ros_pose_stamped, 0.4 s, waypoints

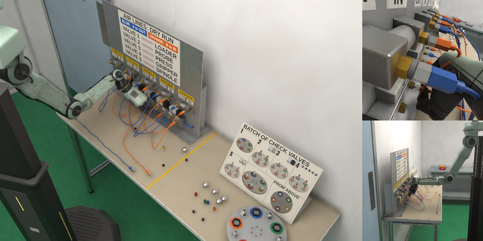R 598 -333 65, 27 -23 -93, -54 -84 5, 0, tips 19 44 128, 24 68 132, 8 54 76, -13 52 68. Base. Camera -844 -903 1464, 69 18 -70, 25 -97 0
pose: {position: {x: 0.5982, y: -0.3333, z: 0.0646}, orientation: {x: 0.944, y: -0.274, z: 0.166, w: 0.075}}
gripper: {position: 0.0000}
thumb: {thumb_x: 0.0194, thumb_y: 0.0436, thumb_z: 0.1283}
index: {index_x: 0.0242, index_y: 0.0683, index_z: 0.1320}
middle: {middle_x: 0.0082, middle_y: 0.0539, middle_z: 0.0759}
ring: {ring_x: -0.0134, ring_y: 0.0521, ring_z: 0.0677}
base: {forward: 0.0000, left: 0.0000, turn_left: 0.000}

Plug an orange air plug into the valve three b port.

pose: {position: {x: 0.6141, y: -0.3409, z: 0.0683}, orientation: {x: 0.944, y: -0.274, z: 0.167, w: 0.075}}
thumb: {thumb_x: 0.0246, thumb_y: 0.0616, thumb_z: 0.1176}
index: {index_x: 0.0286, index_y: 0.0489, index_z: 0.1192}
middle: {middle_x: 0.0082, middle_y: 0.0535, middle_z: 0.0761}
ring: {ring_x: -0.0133, ring_y: 0.0521, ring_z: 0.0678}
base: {forward: 0.0002, left: 0.0000, turn_left: 0.000}
